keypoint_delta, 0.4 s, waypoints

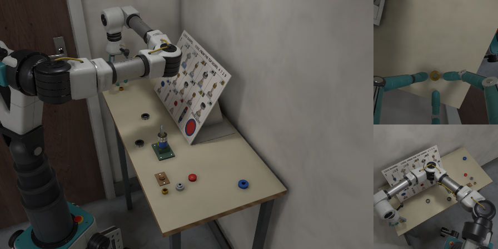R -297 829 1387, 0 100 -1, -97 0 -23, 31, tips 0 -22 199, 19 11 199, -19 11 199. Base. Camera 875, 0 61 79, 100 0 0

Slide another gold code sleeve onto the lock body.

R504534500504500503495500501t500500500i500500500m500500500 B500500500
